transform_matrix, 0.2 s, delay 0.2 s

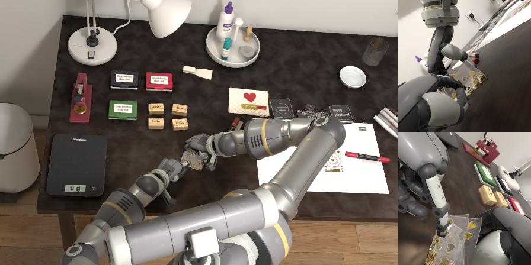R 520 -422 772, 1 -3 -100, 100 8 1, 41, tips 12 13 104, 18 66 105, 3 68 105, -11 68 102, -23 70 92. L 518 -334 762, 6 -37 -93, -16 91 -38, 0, tips 27 -66 80, 24 -92 102, 5 -33 54, -8 -32 50, -18 -32 46. Camera -20 426 2360, 31 -48 -82, -72 -68 12
right matrix: -0.082 0.997 0.013 0.520 0.996 0.082 -0.035 -0.422 -0.035 0.010 -0.999 0.772; gripper: 0.041; thumb: 0.012 0.013 0.104; index: 0.018 0.066 0.105; middle: 0.003 0.068 0.105; ring: -0.011 0.068 0.102; little: -0.023 0.070 0.092
left matrix: -0.985 -0.158 0.063 0.518 -0.170 0.913 -0.370 -0.334 0.001 -0.376 -0.927 0.762; gripper: 0.000; thumb: 0.027 -0.066 0.080; index: 0.024 -0.092 0.102; middle: 0.005 -0.033 0.054; ring: -0.008 -0.032 0.050; little: -0.018 -0.032 0.046

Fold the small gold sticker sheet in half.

right matrix: -0.085 0.994 -0.068 0.518 0.996 0.082 -0.044 -0.423 -0.038 -0.071 -0.997 0.770; gripper: 0.054; thumb: 0.013 0.005 0.104; index: 0.018 0.070 0.105; middle: 0.003 0.071 0.105; ring: -0.011 0.071 0.102; little: -0.023 0.072 0.092
left matrix: -0.985 -0.159 0.063 0.518 -0.171 0.913 -0.370 -0.334 0.001 -0.375 -0.927 0.761; thumb: 0.027 -0.066 0.079; middle: 0.004 -0.033 0.054; ring: -0.008 -0.032 0.049; little: -0.019 -0.031 0.046
